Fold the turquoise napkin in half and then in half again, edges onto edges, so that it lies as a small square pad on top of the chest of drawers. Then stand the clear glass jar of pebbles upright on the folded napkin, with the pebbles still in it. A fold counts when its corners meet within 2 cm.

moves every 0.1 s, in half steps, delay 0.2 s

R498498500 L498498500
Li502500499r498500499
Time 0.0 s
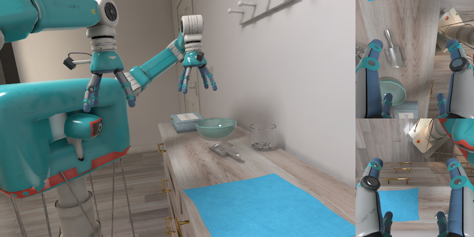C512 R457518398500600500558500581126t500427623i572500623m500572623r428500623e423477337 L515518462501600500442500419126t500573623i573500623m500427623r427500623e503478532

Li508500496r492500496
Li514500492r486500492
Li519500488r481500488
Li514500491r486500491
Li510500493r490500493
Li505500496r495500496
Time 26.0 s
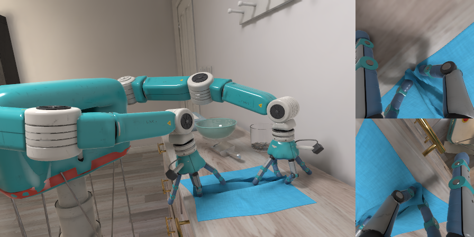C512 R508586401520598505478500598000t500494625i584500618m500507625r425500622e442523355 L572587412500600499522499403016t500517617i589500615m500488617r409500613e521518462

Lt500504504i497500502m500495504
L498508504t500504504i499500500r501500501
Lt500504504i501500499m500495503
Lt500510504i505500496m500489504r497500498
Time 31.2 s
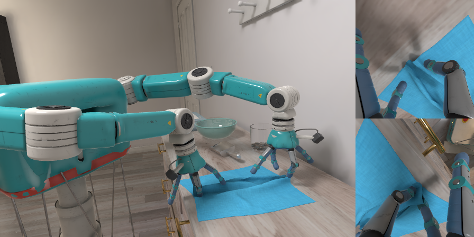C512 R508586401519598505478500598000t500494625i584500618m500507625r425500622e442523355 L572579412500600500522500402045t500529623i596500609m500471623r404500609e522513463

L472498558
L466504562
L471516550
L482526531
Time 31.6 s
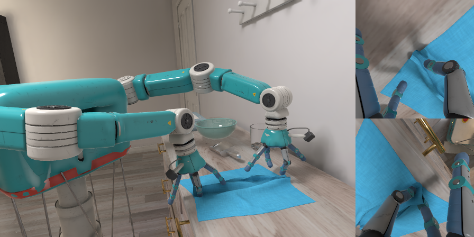C512 R508586401519598505478500598000t500494625i584500618m500507625r425500622e442523355 L568580420500600500522500402044t500529623i596500609m500471623r404500609e525508475

L491526515
L496520506
hold
L500502500
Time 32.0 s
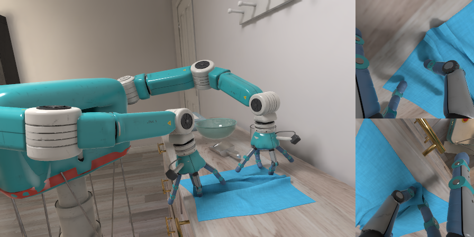C512 R508586401519598505478500598000t500494625i584500618m500507625r425500622e442523355 L564585427500600500522500402044t500529623i596500609m500471623r404500609e526507484

Lt500499500
hold
Lm500499500
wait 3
L500504502
hold
hold
Lt500501500
Lt500501501
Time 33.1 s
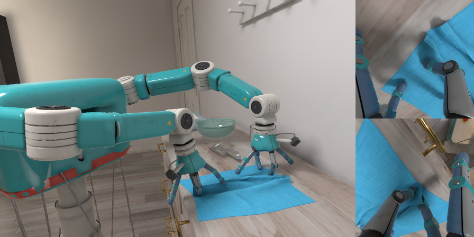C512 R508586401520598505478500598000t500494625i584500618m500507625r425500622e442523355 L564586427500600500522500402043t500528623i596500609m500471623r404500609e526508484

hold
Lt500501501
L498504504m500500501
L497504508
L495504514t500502500
L491504523t500501500
L488504527
L486504529
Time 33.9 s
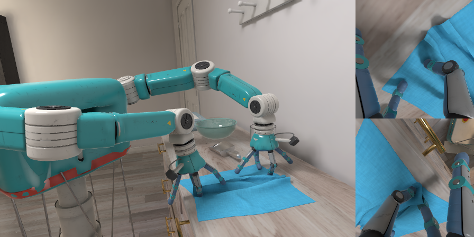C512 R508586401520598505478500598000t500494625i584500618m500507625r425500622e442523355 L564586428500600499522499403043t500530623i596500609m500473623r404500609e526508486

L486504529t500499500
L488504529m500497500
L492504525
L495504514t500498500m500496501
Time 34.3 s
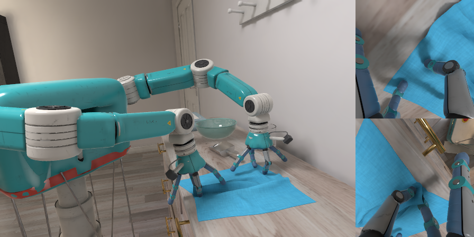C512 R508586401520598505478500598000t500494625i584500618m500507625r425500622e442523355 L561586434500600499522499403043t500530623i596500609m500473623r404500609e526506492

hold
L498504504m500497501
hold
L500500504
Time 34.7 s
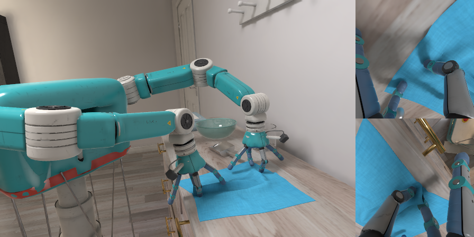C512 R508586401520598505478500598000t500494625i584500618m500507625r425500622e442523355 L560586437500600499522499402043t500529623i596500609m500472623r404500609e525505495

L500482502
L504462494
L516454467m500501500
L529460444t500501500
L532472438
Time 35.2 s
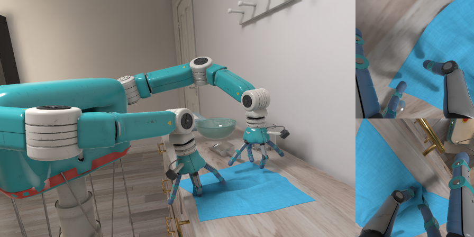C512 R508586401519598504478500598000t500494625i584500618m500507625r425500622e442523355 L561581436500600500522500403045t500528623i596500609m500469624r404500609e525503495

L529484444
L521492459
L514494471
L507496486
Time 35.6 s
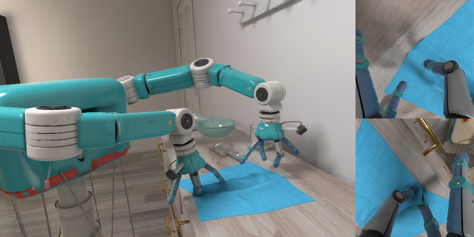C512 R508586401519598505478500598000t500494625i584500618m500507625r425500622e442523355 L567576423500600500522500402045t500529623i596500609m500471624r404500609e525505481

hold
L500498500
hold
hold
L500514500500498500500t500499500m500502500
